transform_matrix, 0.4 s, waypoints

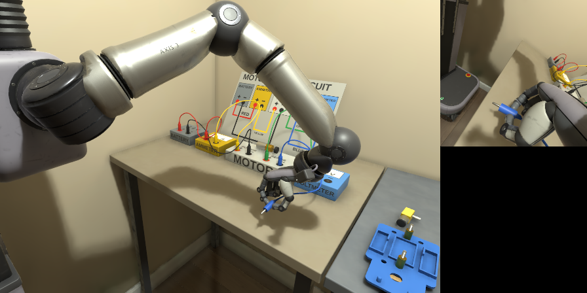R 353 -365 54, -24 5 -97, 20 98 0, 3, tips 14 28 90, 15 47 92, 6 38 53, -8 35 47. Base. Camera -87 -581 404, 71 58 -39, 64 -77 1
matrix: -0.952 0.195 -0.237 0.353 0.189 0.981 0.048 -0.365 0.242 0.001 -0.970 0.054; gripper: 0.003; thumb: 0.014 0.028 0.090; index: 0.015 0.047 0.092; middle: 0.006 0.038 0.053; ring: -0.008 0.035 0.047
base: 0.000 0.000 0.000

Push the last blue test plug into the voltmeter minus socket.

matrix: -0.954 0.165 0.249 0.434 0.161 0.986 -0.037 -0.388 -0.252 0.005 -0.968 0.100; gripper: 0.000; thumb: 0.015 0.033 0.087; index: 0.016 0.042 0.088; ring: -0.008 0.036 0.047
